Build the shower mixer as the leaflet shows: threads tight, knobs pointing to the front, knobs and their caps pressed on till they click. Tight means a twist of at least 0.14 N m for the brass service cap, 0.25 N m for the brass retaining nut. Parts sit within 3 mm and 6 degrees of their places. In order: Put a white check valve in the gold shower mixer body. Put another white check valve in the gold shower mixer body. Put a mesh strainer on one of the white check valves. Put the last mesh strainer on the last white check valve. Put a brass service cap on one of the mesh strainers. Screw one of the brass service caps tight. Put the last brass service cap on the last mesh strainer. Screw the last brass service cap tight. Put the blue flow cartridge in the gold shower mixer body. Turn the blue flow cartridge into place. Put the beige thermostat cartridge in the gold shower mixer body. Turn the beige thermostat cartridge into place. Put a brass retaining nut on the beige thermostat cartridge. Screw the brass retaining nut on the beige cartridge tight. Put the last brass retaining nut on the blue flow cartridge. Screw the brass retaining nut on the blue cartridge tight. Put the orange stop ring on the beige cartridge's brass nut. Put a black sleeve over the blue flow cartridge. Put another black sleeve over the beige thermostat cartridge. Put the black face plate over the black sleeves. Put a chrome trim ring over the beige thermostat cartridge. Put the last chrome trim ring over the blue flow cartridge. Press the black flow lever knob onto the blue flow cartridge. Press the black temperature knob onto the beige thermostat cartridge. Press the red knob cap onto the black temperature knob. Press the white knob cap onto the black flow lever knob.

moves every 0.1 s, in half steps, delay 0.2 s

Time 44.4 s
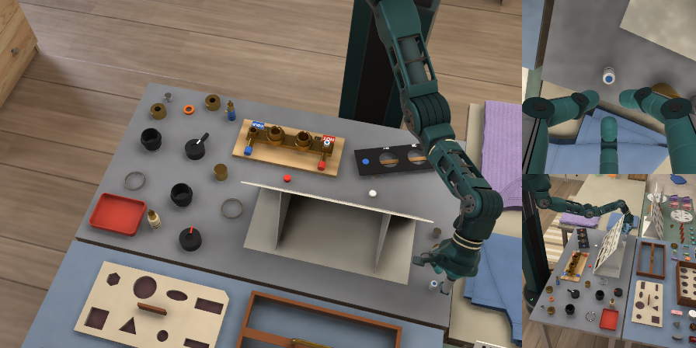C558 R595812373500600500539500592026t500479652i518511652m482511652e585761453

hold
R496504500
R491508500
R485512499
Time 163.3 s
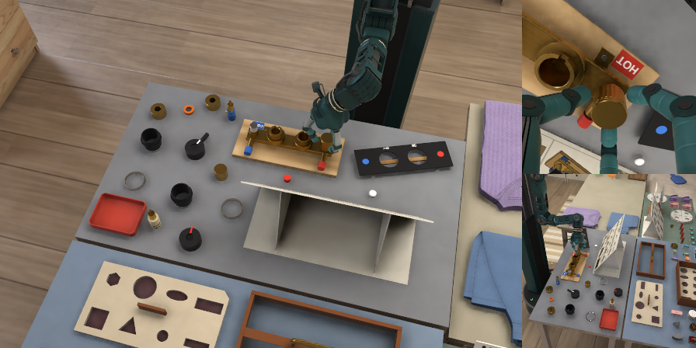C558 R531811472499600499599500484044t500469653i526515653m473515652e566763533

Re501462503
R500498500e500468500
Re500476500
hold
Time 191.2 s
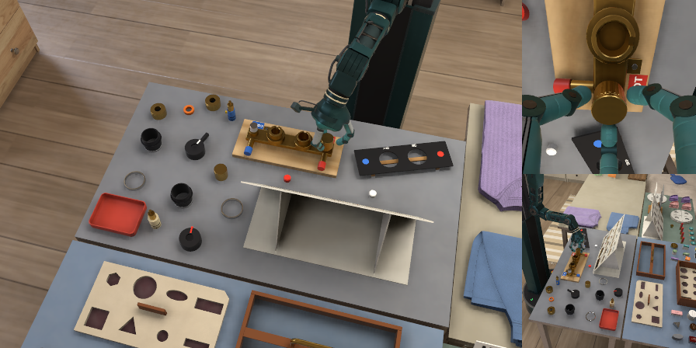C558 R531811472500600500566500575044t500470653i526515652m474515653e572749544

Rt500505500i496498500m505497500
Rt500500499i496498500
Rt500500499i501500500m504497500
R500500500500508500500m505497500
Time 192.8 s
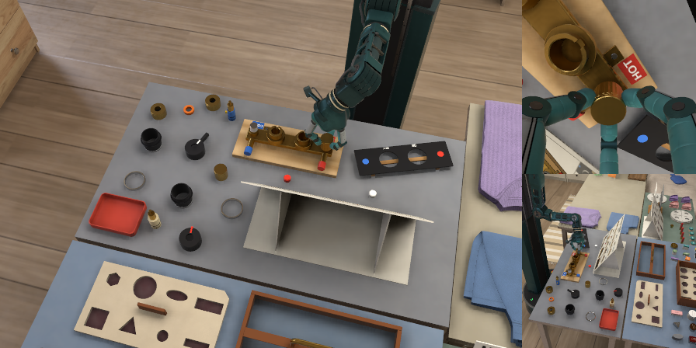C558 R531811472500600500599500511030t500475652i521512652m482511652e567751537

R500500500501546498500t500511496i489493495m511492494
R501500503503544499500t500512495i487492494m513491493
R501500503502544501500t500511496i489493495m511492494
R501500503500546500500i489493495m511492494
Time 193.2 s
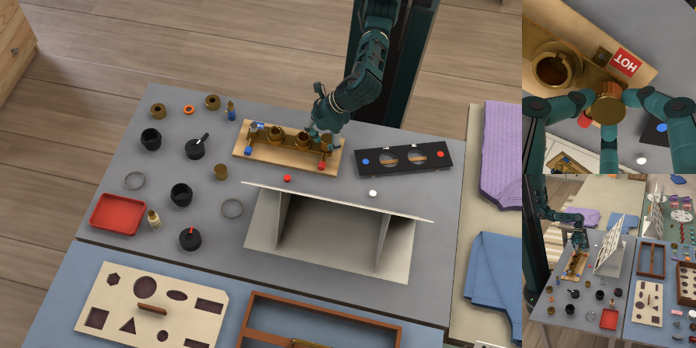C558 R531811472500600500597500478030t500476652i521512652m482511652e565751532

R501498503500546500500t500512495i487492494m513491493
R501498503501536498500t500513494i486491493m514490492
R501500503501520498500t500514494i485490492m515489491
Rm515489492
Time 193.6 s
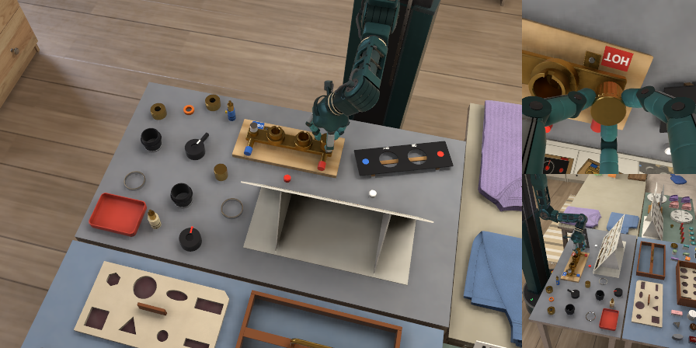C558 R531811472499600500585500447030t500476652i520512652m481511652e564751526

R503498504i485490493m515489492
Ri485490493m515489492
R502500501500500500500i485490493m515489492
Ri485490493m515489492
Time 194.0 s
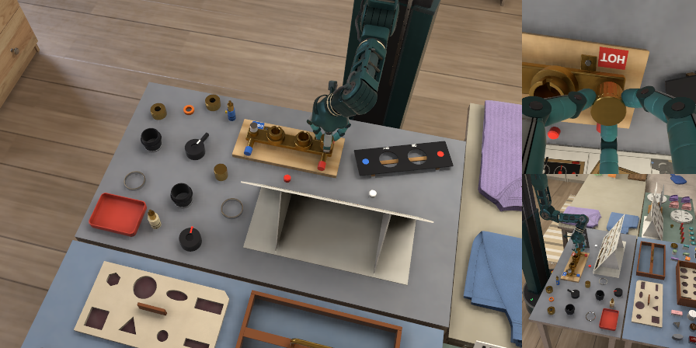C558 R531811472500600500580500440029t500476652i520512652m481511652e563751525

Rm515489492
Rm515488492
Rt500509497i490494496m510492495
Rt500502499i498498499m502498499
Rt500499500i501500500m499500500
Rt500499500i501501500m499501500
Rt500498500i502501500m499501500
R500500500t500498500i502501500m498501500
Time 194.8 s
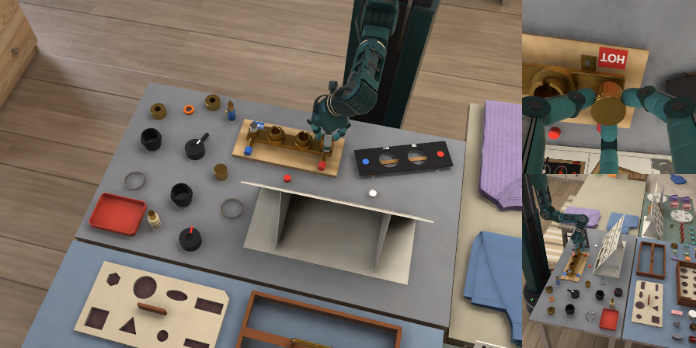C558 R531811472500600500579500439032t500475653i521512652m480511652e563751524

Rt500495500i504502500m495503500
Rt500497500m494504500
Rm496502500
hold
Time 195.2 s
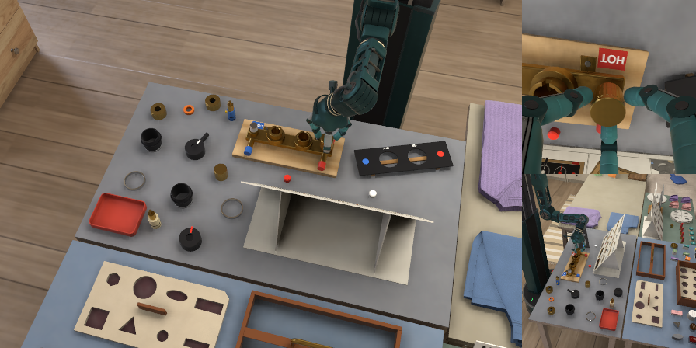C558 R531811472500600500580500440040t500471653i524514652m477513653e563751525

R500500500500486500500
R500498500500450500500
R502498501501416498500
R503498504500400500500i501500500
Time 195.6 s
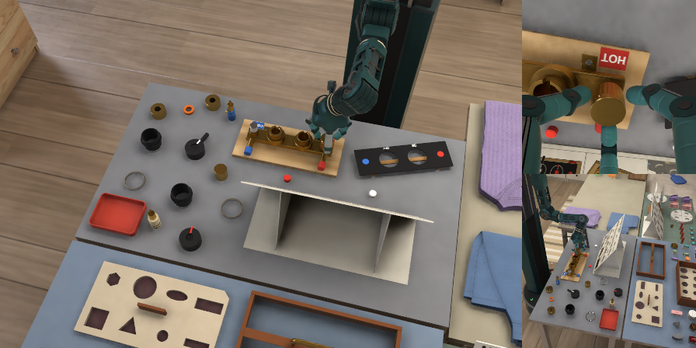C558 R531811472500600500584500446044t500470653i526515652m474515653e564751525

R501500503500396500500
R501500503498396499500
R500500500498398499500
R500500500497402501500
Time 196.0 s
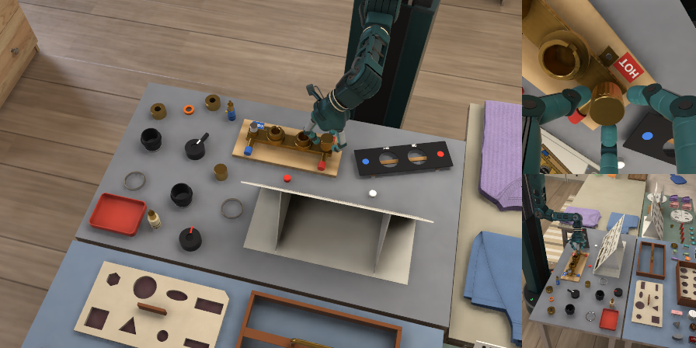C558 R531810472500600501599499514044t500470653i526515652m474515653e567751536

R498500499497412501500
R498498499497444501500
hold
R500500500500496500500
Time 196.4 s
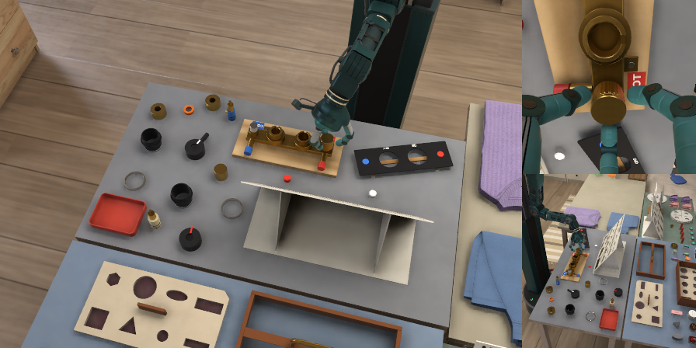C558 R531810472500600501570499572044t500470653i526515652m474515653e571750544

Rt500503500i498499500m503498500
R497500501500500500500t500505500i496498500m505497500
Rt500505500
R500500500t500505500i496498500m505497500
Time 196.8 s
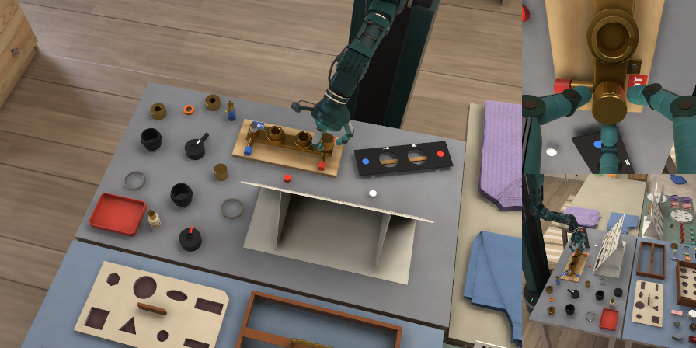C558 R531810472500600500566500575042t500471653i526515652m475514653e572749544

Rt500505500i496498500m505497500
Rt500501500i496498500m505497500
R500500500500504500500t500503499i497498499m504498499
R502502501500518500500t500508497i491495496m510494495
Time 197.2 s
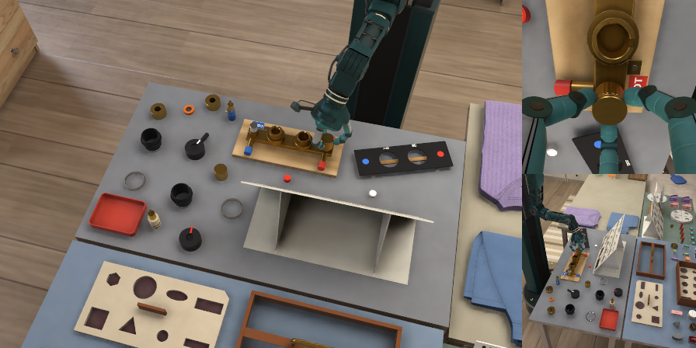C558 R531810472500600500566500575032t500476653i522513653m480512653e572749544

R502502501500534500500t500513494i485491492m515491491
R500502500500544500500t500515493i483490491m517490490
R500502500500546500500t500514494i484491492m516491491
R500500500500546500500
